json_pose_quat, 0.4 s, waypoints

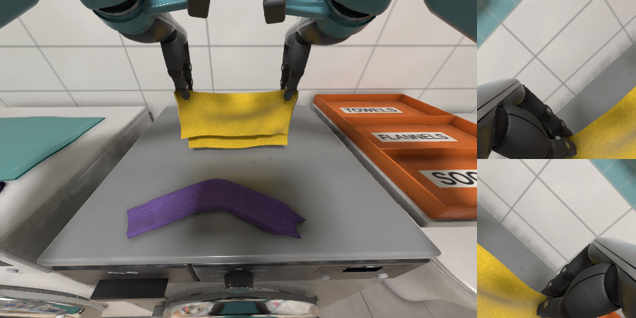R 611 -98 162, 27 0 -96, 96 1 27, 0, tips 16 35 126, 21 50 126, 7 50 126. L 608 104 164, 25 0 -97, -97 -2 -25, 0, tips 18 -36 125, 22 -51 126, 3 -45 124. Base. Head 0 40. Camera 283 0 259, 76 0 -65, 0 -100 0
{"right": {"position": [0.611, -0.098, 0.162], "rotation": [0.096, 0.696, 0.705, 0.095], "gripper": 0.000, "thumb": [0.016, 0.035, 0.126], "index": [0.021, 0.050, 0.126], "middle": [0.007, 0.050, 0.126]}, "left": {"position": [0.608, 0.104, 0.164], "rotation": [0.090, -0.708, 0.694, -0.089], "gripper": 0.000, "thumb": [0.018, -0.036, 0.125], "index": [0.022, -0.051, 0.126], "middle": [0.003, -0.045, 0.124]}, "base": [0.000, 0.000, 0.000], "head": [0.000, 0.701]}

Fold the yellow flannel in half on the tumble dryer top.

{"right": {"position": [0.611, -0.098, 0.154], "rotation": [0.094, 0.696, 0.706, 0.094], "thumb": [0.020, 0.075, 0.107], "index": [0.018, 0.026, 0.113], "middle": [0.005, 0.037, 0.119]}, "left": {"position": [0.607, 0.104, 0.155], "rotation": [0.093, -0.708, 0.694, -0.092], "thumb": [0.020, -0.072, 0.107], "index": [0.018, -0.026, 0.113], "middle": [0.005, -0.038, 0.119]}, "head": [0.002, 0.701]}
